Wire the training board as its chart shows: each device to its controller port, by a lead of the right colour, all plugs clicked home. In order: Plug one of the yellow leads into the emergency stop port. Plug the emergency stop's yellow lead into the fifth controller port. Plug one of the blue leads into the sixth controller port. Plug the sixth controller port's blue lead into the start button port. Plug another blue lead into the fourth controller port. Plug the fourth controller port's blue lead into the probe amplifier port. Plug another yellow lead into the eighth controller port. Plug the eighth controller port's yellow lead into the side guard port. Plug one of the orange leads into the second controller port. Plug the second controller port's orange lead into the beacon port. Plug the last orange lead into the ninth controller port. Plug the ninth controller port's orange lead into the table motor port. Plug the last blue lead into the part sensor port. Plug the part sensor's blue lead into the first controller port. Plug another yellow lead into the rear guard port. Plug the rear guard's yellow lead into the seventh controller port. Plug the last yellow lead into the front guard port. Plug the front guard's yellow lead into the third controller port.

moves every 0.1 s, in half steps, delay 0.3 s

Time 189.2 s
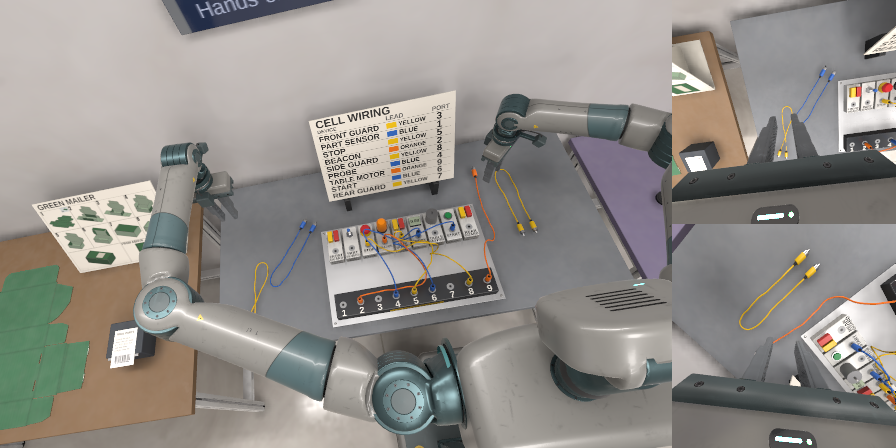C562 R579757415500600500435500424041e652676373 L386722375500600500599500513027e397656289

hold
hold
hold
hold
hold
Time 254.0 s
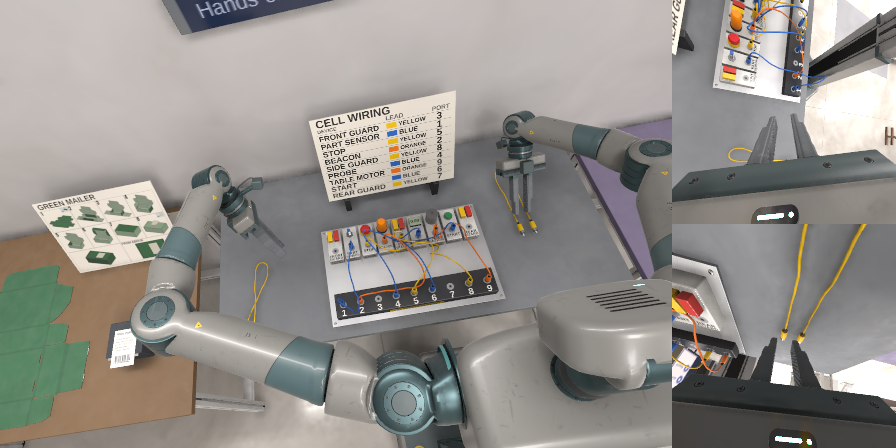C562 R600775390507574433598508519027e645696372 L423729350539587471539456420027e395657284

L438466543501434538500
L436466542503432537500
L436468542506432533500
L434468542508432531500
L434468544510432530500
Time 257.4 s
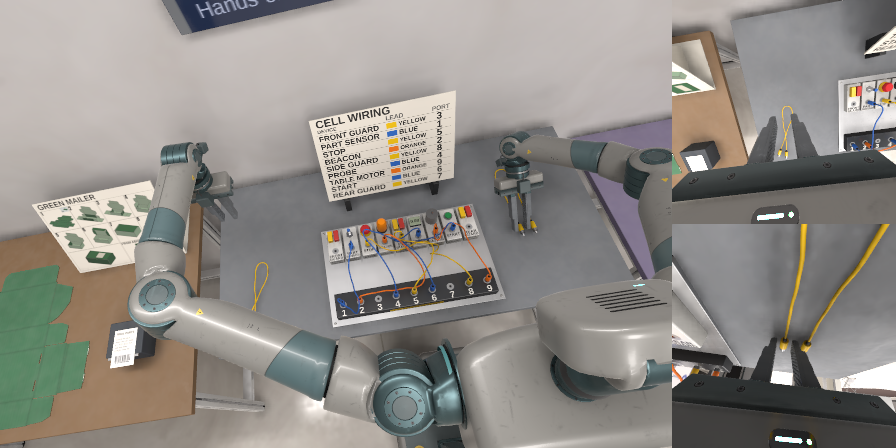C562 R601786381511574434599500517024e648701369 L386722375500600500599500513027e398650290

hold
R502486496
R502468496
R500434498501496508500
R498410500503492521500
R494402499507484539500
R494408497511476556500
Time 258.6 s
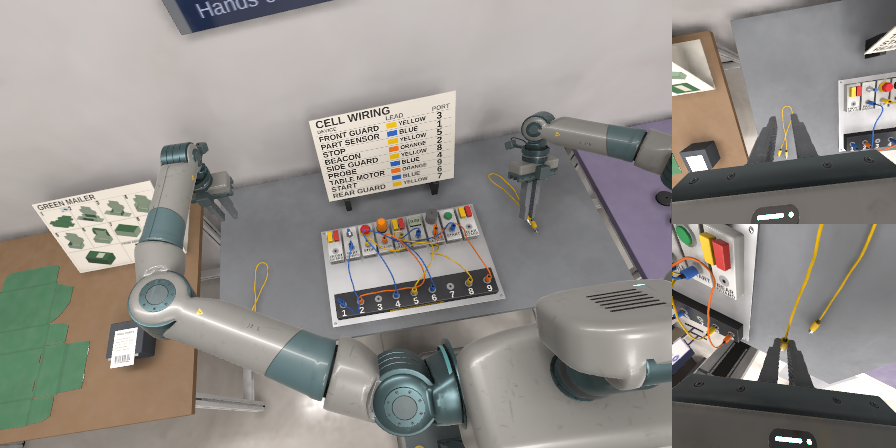C562 R600765381495580441590530533014e663692366 L386722375500600500599500513027e398650290

R454438500534464565500
R445446501538464563500
R437456502541464560500
R429468503545466558500
R425476503550466555500e519526478
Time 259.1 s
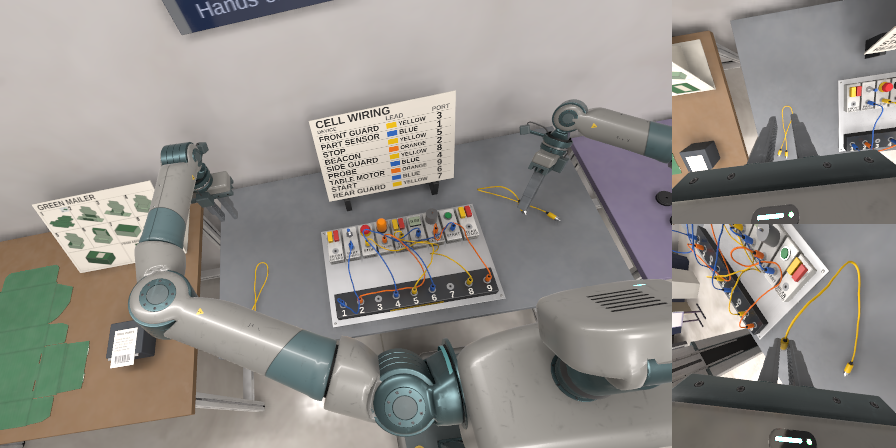C562 R592750381468583454554556563014e678689358 L386722375500600500599500513027e398650290

R423482502552468553500e517526480
R425486503556468549500e513534479
R427496503559470548500e511542477
R433514502559472544500
R446550499554476537500
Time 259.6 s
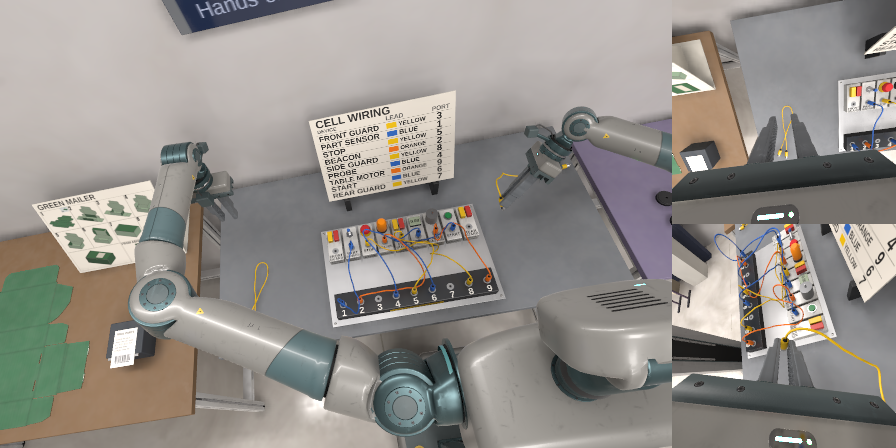C562 R576744382445578471513542590014e683694353 L386722375500600500599500513027e398649290

R458584499547482530500
R470606496530488520500
R478610495
R486588496
R492562497
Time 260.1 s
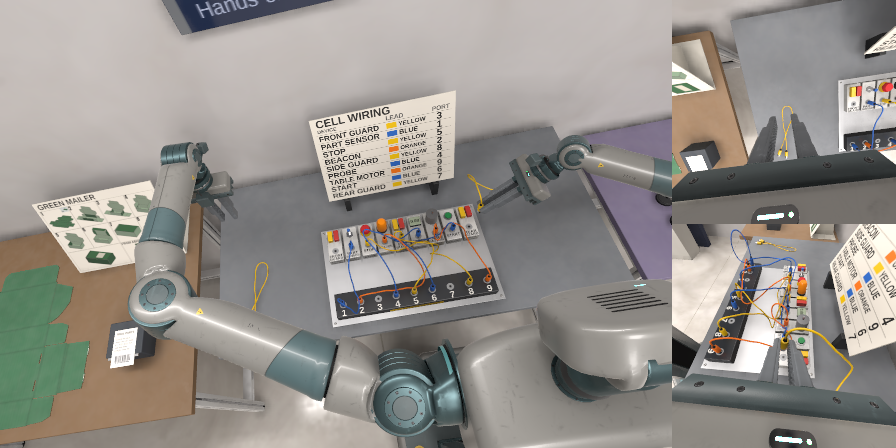C562 R564753383428568488488504599014e685705347 L386722375500600500599500513027e398649290

R496534498
R500518498
R502508498
hold
hold
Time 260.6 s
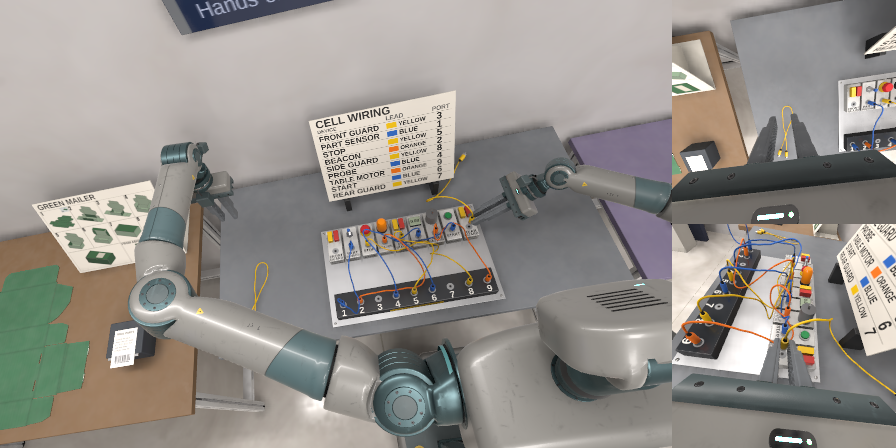C562 R561768383426567490487500599014e682715344 L386722375500600500599500513027e398649290

hold
hold
hold
R502504498
R502510498
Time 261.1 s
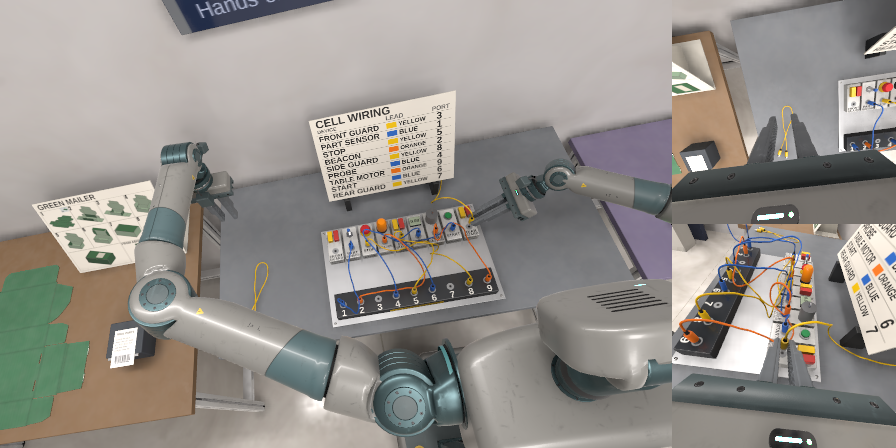C562 R561769383426567490487500599014e682715344 L386722375500600500599500513027e398649290

R502518498
R500518498
R500522498
R500522498
R502528498
R502532498
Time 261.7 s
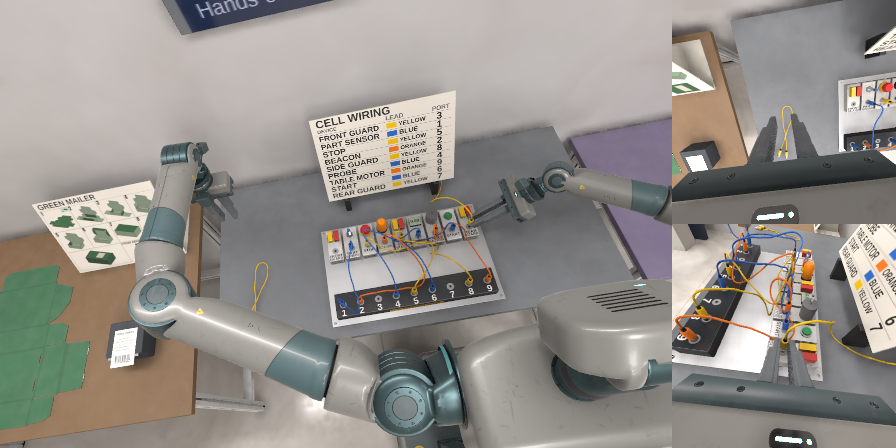C562 R561772383426567490487500599014e682717344 L386722375500600500599500513027e398649290

R502530498
hold
hold
hold
R502508498
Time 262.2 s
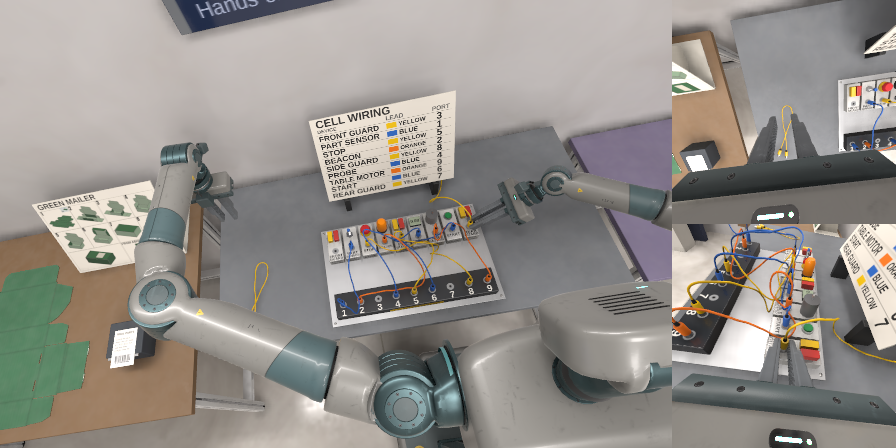C562 R561775383425565490487500599014e681719342 L386721374500600500599500513027e398649290

R502500498500500496510
hold
hold
R502494496
hold
hold
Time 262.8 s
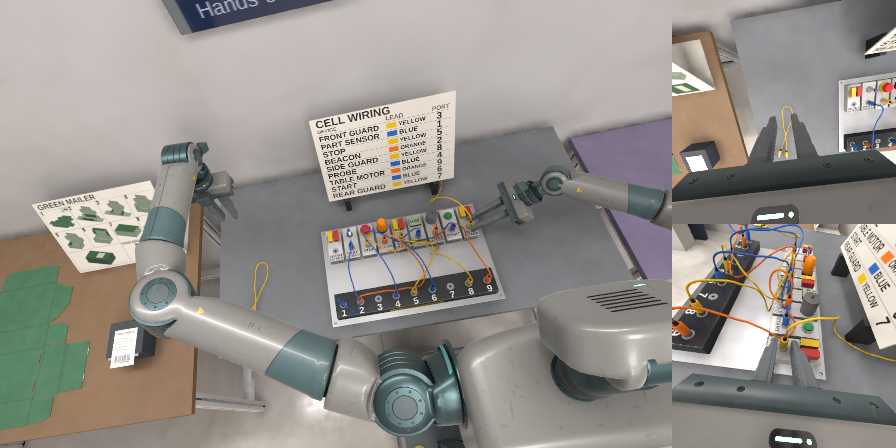C562 R561776383426566490487500599024e681719343 L386722375500600500599500513027e399650290

R504496499
R510490501
R522476503
R536448502e529464498
R550418504
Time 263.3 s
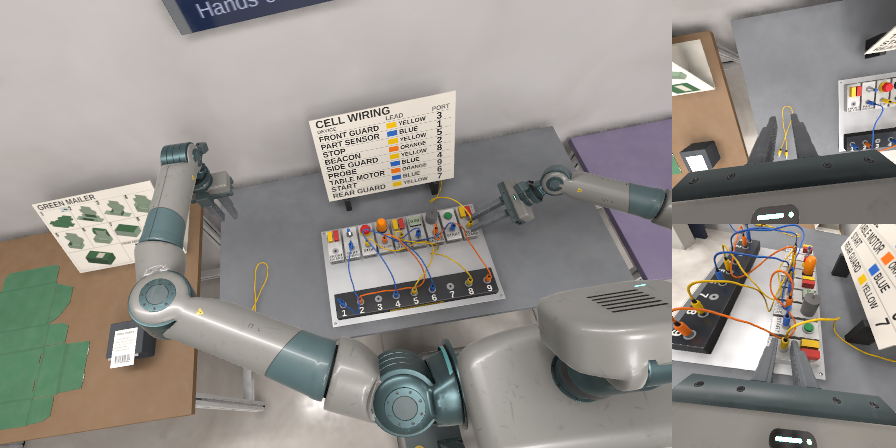C562 R561775383426567490486500599024e681719343 L386722375500600500599500513027e398649290

R554386505500500496500
R554368505501500490503
R550366502503500476500
R552380501505500458500
R569416499507500446500
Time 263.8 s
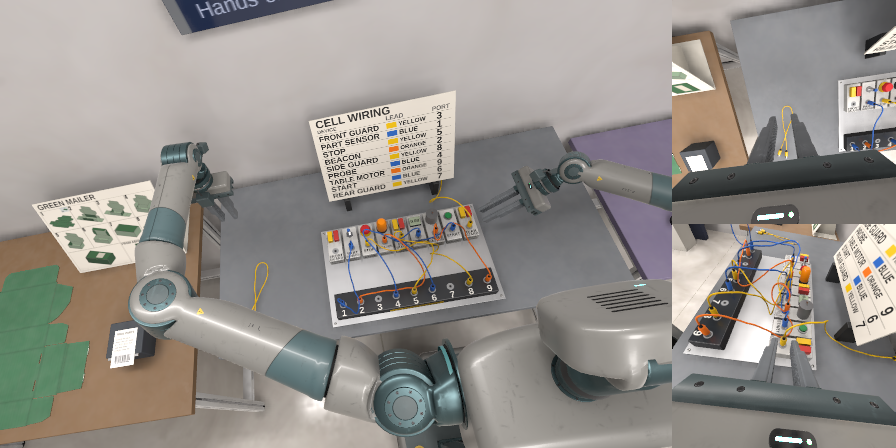C562 R569761384427568490487500599024e687711342 L386722375500600500599500513027e398650290

R589450499507500440500
R609482498508500438500
R619494497508500438500
R621500497508500438500e492448517
R617502497507500440500e492456515
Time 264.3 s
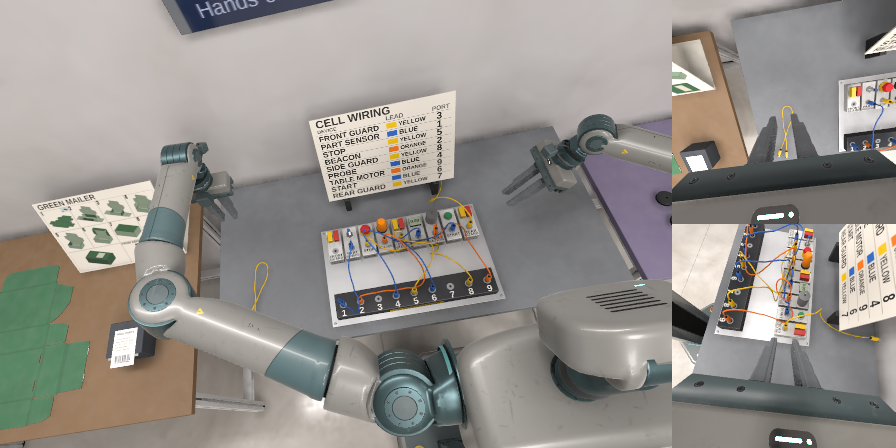C562 R583741384452588494487500599027e690692347 L386722375500600500599500513027e398650290

R605502497504500448500e495464511
R589502497503500458500
R569502497501500474500
R549502498502500486500
R532502498501500494500
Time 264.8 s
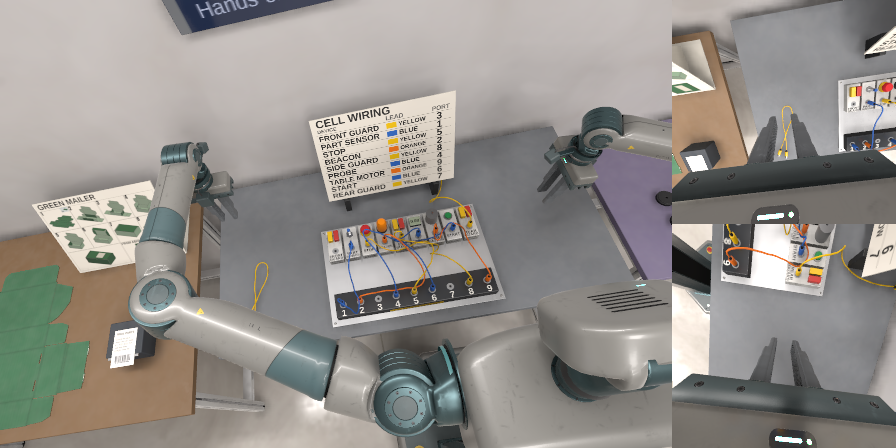C562 R607741384491600499487500599027e690681349 L386722375500600500599500513027e398650290

R518500498
hold
hold
hold
hold
